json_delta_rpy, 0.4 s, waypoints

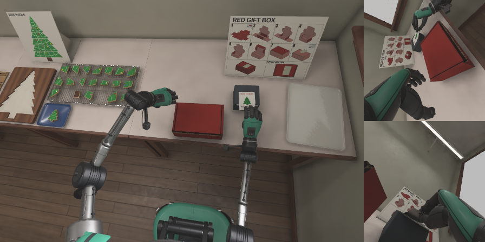R 688 -242 899, 95 0 -30, 30 0 95, 0, tips 16 40 124, 22 49 125, 4 51 125, -13 46 121, -28 49 109. L 666 143 957, 36 25 -90, -34 93 13, 70, tips 15 -5 124, 21 -90 125, 4 -89 125, -12 -90 122, -28 -91 109. Base. Camera 267 -93 1764, 36 16 -92, 13 -98 -12

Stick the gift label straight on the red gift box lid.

{"right": {"position": {"x": -0.7, "y": 0.5, "z": 4.1}, "grip": 0.01, "thumb": {"thumb_x": 1.5, "thumb_y": 17.7, "thumb_z": -6.6}, "index": {"index_x": -1.9, "index_y": -10.2, "index_z": -3.9}, "middle": {"middle_x": 0.0, "middle_y": -4.8, "middle_z": -2.0}, "ring": {"ring_x": 0.0, "ring_y": 0.0, "ring_z": -0.1}, "little": {"little_x": 0.1, "little_y": 0.0, "little_z": 0.0}}, "left": {"position": {"x": 0.1, "y": 0.1, "z": -0.1}, "thumb": {"thumb_x": 0.1, "thumb_y": 0.2, "thumb_z": 0.0}, "index": {"index_x": -0.1, "index_y": 0.1, "index_z": 0.6}, "middle": {"middle_x": 0.0, "middle_y": -0.1, "middle_z": 0.0}, "ring": {"ring_x": 0.0, "ring_y": -0.2, "ring_z": 0.0}, "little": {"little_x": 0.1, "little_y": -0.1, "little_z": 0.2}}}
